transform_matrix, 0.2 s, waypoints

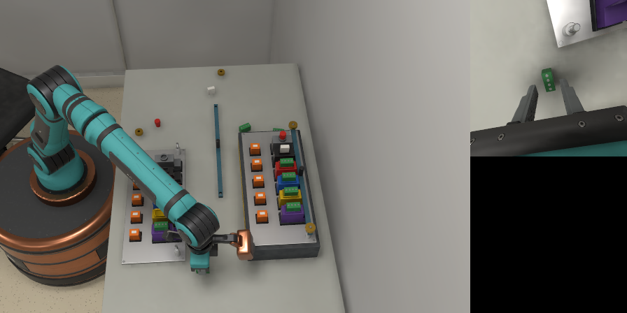R 563 -660 51, 0 0 -100, 17 99 0, 38. Camera 549 -1245 1338, 10 58 -81, 98 -17 0
matrix: -0.985 0.171 0.000 0.563 0.171 0.985 0.004 -0.660 0.000 0.004 -1.000 0.051; gripper: 0.038

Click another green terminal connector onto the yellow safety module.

matrix: -0.985 0.171 0.001 0.562 0.171 0.985 0.003 -0.659 0.000 0.004 -1.000 0.039
